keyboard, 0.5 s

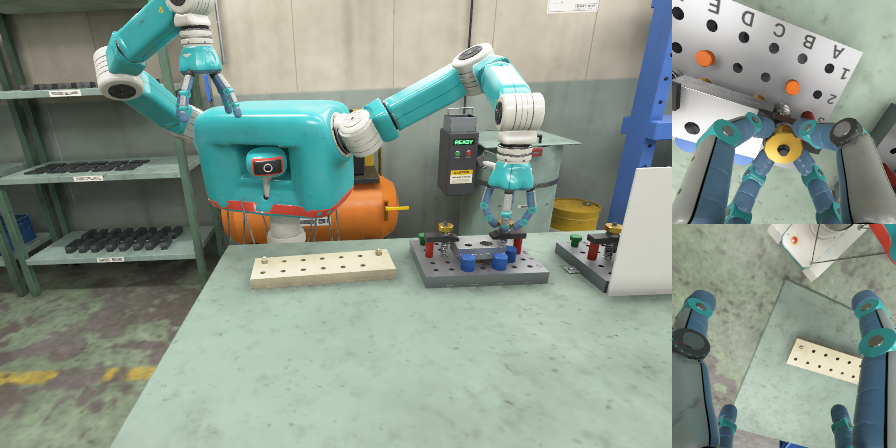R -271 75 863, 0 100 0, 93 0 -36, 126, tips 0 -73 123, 72 0 123, 0 72 123, -72 0 123. L 328 301 746, 0 100 0, 44 0 90, 24, tips 0 19 123, 19 0 123, 0 -19 123, -19 0 123. Base. Camera 395, -1 36 93, 100 4 0

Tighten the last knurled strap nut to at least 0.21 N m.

L> e49 x15
